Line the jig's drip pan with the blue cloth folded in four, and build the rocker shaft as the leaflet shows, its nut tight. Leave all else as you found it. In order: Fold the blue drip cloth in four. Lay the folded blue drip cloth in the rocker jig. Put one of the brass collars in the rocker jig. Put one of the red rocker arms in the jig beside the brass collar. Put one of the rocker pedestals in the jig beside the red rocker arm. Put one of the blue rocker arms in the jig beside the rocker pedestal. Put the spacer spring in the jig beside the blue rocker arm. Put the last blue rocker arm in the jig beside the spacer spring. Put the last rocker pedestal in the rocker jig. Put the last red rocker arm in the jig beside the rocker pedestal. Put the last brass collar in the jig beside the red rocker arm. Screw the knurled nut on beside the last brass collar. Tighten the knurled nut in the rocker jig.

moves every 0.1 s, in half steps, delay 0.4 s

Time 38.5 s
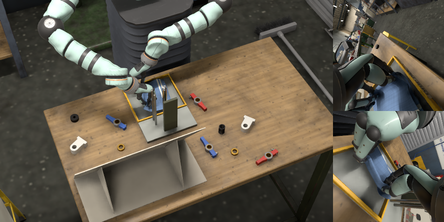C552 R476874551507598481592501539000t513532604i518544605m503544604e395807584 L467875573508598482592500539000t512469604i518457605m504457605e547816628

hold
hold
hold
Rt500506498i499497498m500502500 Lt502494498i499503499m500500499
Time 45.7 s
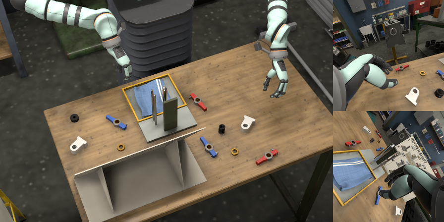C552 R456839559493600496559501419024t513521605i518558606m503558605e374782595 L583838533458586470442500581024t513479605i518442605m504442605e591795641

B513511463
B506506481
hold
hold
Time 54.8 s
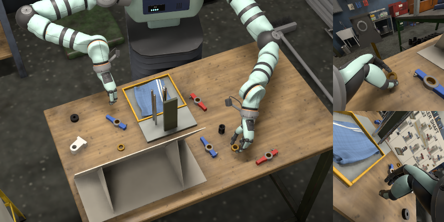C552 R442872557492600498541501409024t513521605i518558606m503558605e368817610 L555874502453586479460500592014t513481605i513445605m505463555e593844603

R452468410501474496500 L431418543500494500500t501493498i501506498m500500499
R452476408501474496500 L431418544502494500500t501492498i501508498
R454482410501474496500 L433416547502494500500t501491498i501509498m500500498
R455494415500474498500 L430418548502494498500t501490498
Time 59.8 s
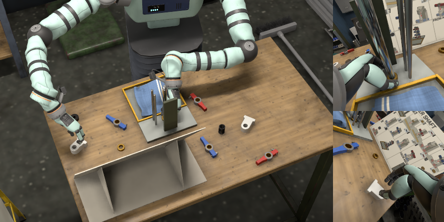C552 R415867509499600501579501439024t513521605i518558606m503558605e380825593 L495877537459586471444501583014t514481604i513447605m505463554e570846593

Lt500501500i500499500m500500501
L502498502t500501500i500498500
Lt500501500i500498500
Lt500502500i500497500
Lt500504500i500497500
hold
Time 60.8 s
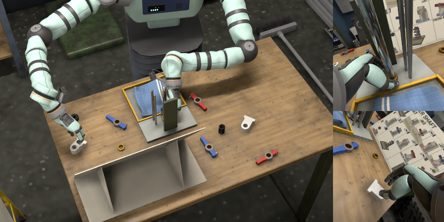C552 R415867509499600501579501439024t513521605i518558606m503558605e380825593 L495877537459586471444501583018t514483605i513443605m505463554e570846593

L515472514
L526462520500500502500
L540458525t500497500i500498500m500501503
L561462519t500495500m500500505e556480514
L579468513500498500500t500495500i500498500m500501506e569476521
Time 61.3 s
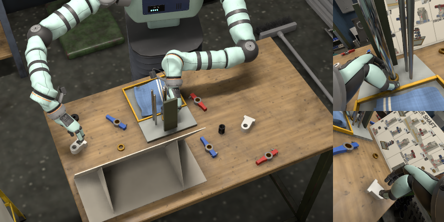C552 R415867509499600501579501439024t513521605i518558606m503558605e380825594 L496875538459586471444501583022t513487605i513441605m505463554e571845593

L595472498m500500505
L606474484500498498500i500499500
L610476475500496498500m500500502
L612480467500496500500t499499500
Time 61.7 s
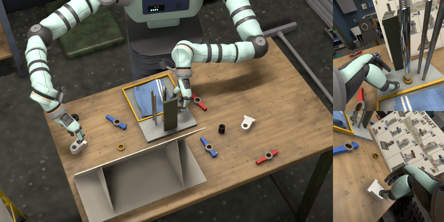C552 R415866509499600501579501439024t513521605i518558606m503558605e380825594 L506867542458586471444501583022t513486605i513440605m505463558e580842595

L611484460
L610488456500498500500
L605492451500496500500
L599498448500496500500e522486521
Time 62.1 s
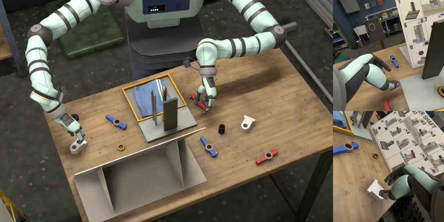C552 R415867509499600501579501439024t513521605i518558606m503558605e380825594 L529863537459586470442501582020t513484605i513439605m505464562e597837603

L598500445500496500500e515488514
L600500444498496500500e507492506
L599504441498496500500
L593510440498496500500
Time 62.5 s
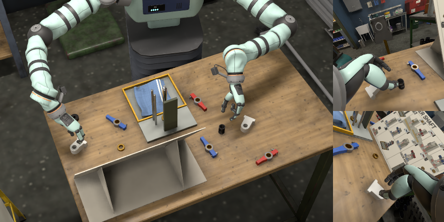C552 R416866509499600501579501439024t513521605i518558606m503558605e380825594 L552861527459586470441500581020t513483605i513439605m505464562e608833612

L582520442498496500500
L573528446498496500500
L552526456498496500500
L531518470
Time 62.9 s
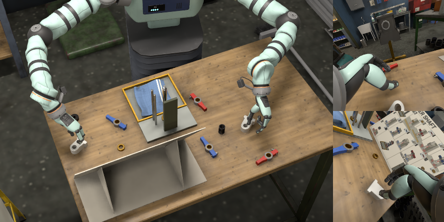C552 R416866509499600501579501439024t513521605i518558606m503558605e380825594 L574862513460586469439500579020t512483605i513439605m505464562e610831614

L513506486
hold
L497498503500498500500
hold
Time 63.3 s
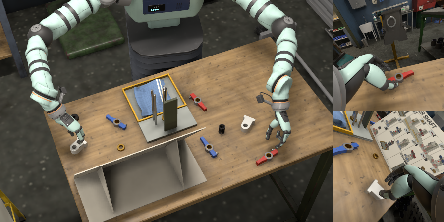C552 R416867509499600501579501439024t513521605i518558606m503558605e380825594 L589868502460586468438500578019t512483605i513439605m505464562e606833609

L500498502
L500500502t500503500i500497500
L494512499t500504500i500496500
L489524494
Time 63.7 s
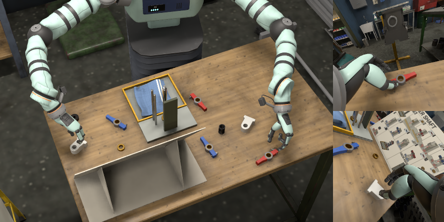C552 R416866510499600501579501439024t513521605i518558606m503558605e380825594 L589869501461586467437501577020t512483605i513439605m505464562e604833608

L488532491500498500500
L486532491
L488528491
L490524492
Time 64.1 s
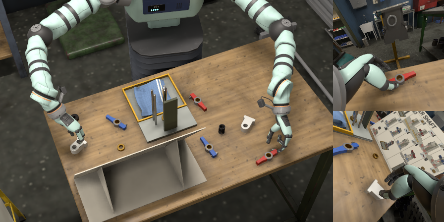C552 R416866509499600501579501439024t513521605i518558606m503558605e380825594 L589871500460586467437500578023t512486605i513436605m505464562e603834607

L491518494
L494510499
L498502502
hold
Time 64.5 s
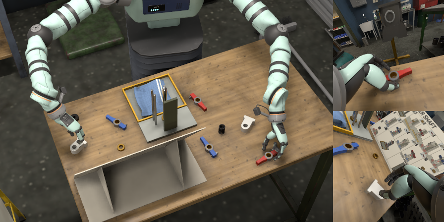C552 R416867509499600501579501439024t513521605i518558606m503558605e380825594 L586878497461586467436500577025t512487605i513435605m505464562e599837605

hold
L500498502
Lt500496500i500503500
Lt500494500i500505500
Lt500494500
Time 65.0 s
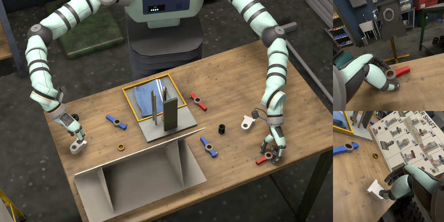C552 R416866509499600501579501439024t513521605i518558606m503558605e380825594 L585881496461586467436500577025t513487605i513435605m505464562e597839603

Lt500495500i500504500
Lt500495500i500504500
Li500504500
Lt499495500i500504500
Lt499498500i500501500
Lt500494499i501506499m500500499
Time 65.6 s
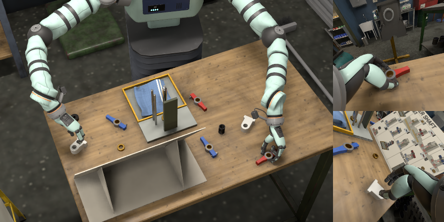C552 R415867509499600501579501439024t513521605i518558606m503558605e380825594 L585881496461586467436500577018t513482605i513439605m505464562e597839603

Lt500489497i501511497m500500497
Lt500486496i501514496
Lm500500497
Lt500487496i502512497m500500497
hold
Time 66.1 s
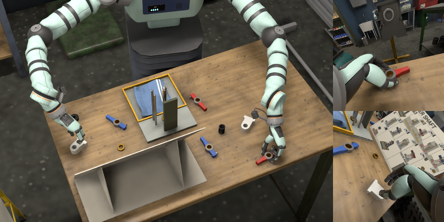C552 R415867509499600501579501439024t513521605i518558606m503558605e380825594 L585881496461586467436500577014t514479605i513442605m506464562e597839603

Lm500500497
Lt500488497
Lt500492498i501508498m500500497
Lt499496499i500505499
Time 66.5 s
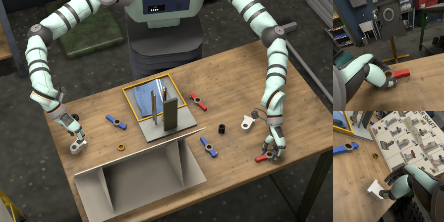C552 R416867509499600501579501439024t513521605i518558606m503558605e380825594 L585881496461586467436500577010t514477604i513444605m506464558e597839603

Lm500499499
Lt500495499
L499498504
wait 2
L499484504
L501472504
L501468504
L501472504
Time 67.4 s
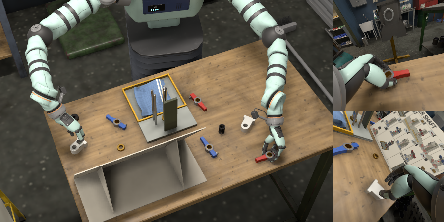C552 R416866509499600501579501439024t513521605i518558606m503558605e380825594 L585881496461586467436500577011t513477604i513443605m506463554e597839603

L501480504t500494499i501506499
Lt500494499i501505499
L500498502t500494498i501506498m500500499
Lt499501501i499500501m500501508
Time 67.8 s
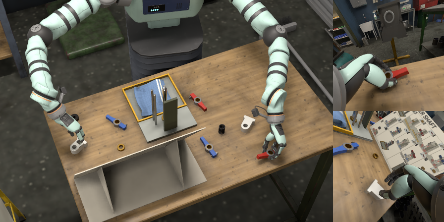C552 R416867509499600501579501439024t513521605i518558606m503558605e380825594 L585877496461586467436500577011t513477604i513444605m506463554e598837604

Lt499501502
Li499498502
Lt500498501i500502501
L503502503t500495500i500504500
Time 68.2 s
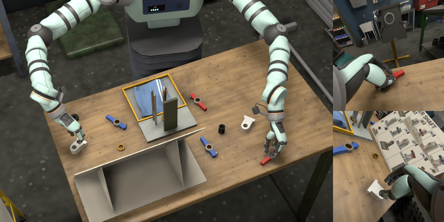C552 R416867509499600501579501439024t513521605i518558606m503558605e380825594 L585875496461586467436500577000t513469603i514451603m506463554e598836604

L503512503t500495500i501505500
L503518505t500495500i501505500
L503518507t500496500i501505500
L503522507t500498499i500502499
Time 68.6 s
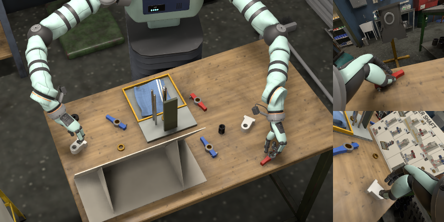C552 R416866509499600501579501439024t513521605i518558606m503558605e380825594 L585875496461586467436500577001t513470605i513450605m506464562e598836603

Lt501492497i501508497m500500499
Lt501488496i501512495m500500497
Lt502484494i502515493
Lt500491498i500507498
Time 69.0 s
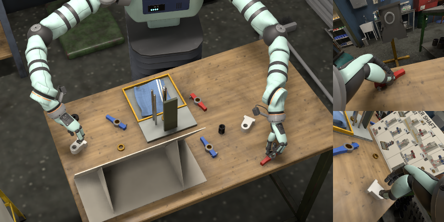C552 R415866510499600501579501439024t513521605i518558606m503558605e380825594 L585877497461585466436501577000t513465605i514454606m506464562e598837604

Lt501496499i500502499
Lt501509501i499491501m500500501
Lt501520500i499484500m500500503
Lt500520499i498477501
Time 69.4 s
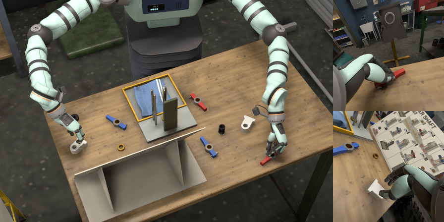C552 R415867510499600501579501439024t513521605i518558606m503558605e380825593 L585877497461585466436502577000t513465605i515458605m506464560e598838604

Lt500516499i498473499
Li497472498
Li497471499
Li496472499
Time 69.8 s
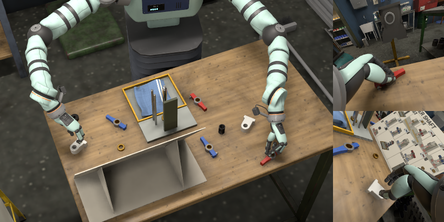C552 R415866510499600501579501439024t513521605i518558606m503558605e380825593 L585877497461585466436502577000t513471606i515457606m506464560e598838604

Li497483500
Li500505502
L500484510i501512503
L503476513
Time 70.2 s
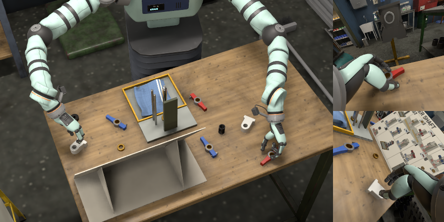C552 R415866510500600501579501439024t513521605i518558606m503558605e380825593 L585878497461586466436501577023t513487605i514438602m506464562e598838604

L510472512i501506501
L514468511e512480503
L516466512
L513468515
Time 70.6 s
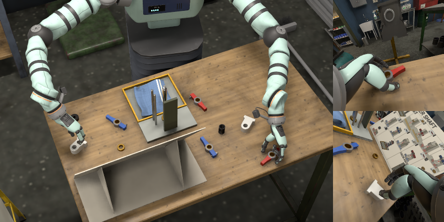C552 R416867509499600501579501439024t513521605i518558606m503558605e380825594 L586879497461586467436500577029t513487604i512428604m506464562e598838604

L509474514
L506480510
L505488507
hold
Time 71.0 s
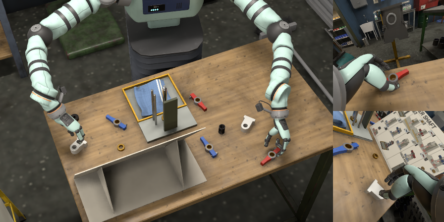C552 R416866509499600501579501439024t513521605i518558606m503558605e380825594 L588873499461586467436501577026t513487605i513434605m506464562e602835606

hold
L500516498500490500500
L499534496500478500500
L495540493500480500500
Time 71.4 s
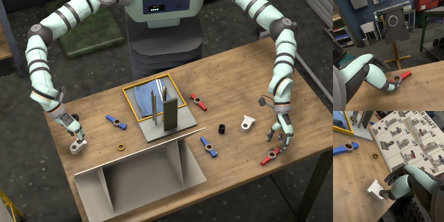C552 R416866510499600501579501439024t513521605i518558606m503558605e380825594 L590869501461586467436501577026t513487605i513434605m506464562e604833608

L494538490500488500500
L491528492500494500500
L491520494
hold
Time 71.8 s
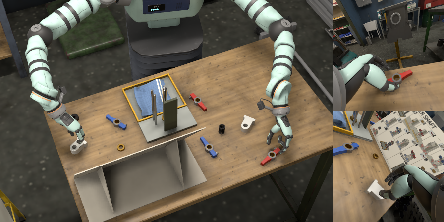C552 R416866509499600501579501439024t513521605i518558606m503558605e380825594 L590873500463586464430500572026t513487605i513434605m506464562e602835607

L500500502
hold
hold
Lt500498500i500502500
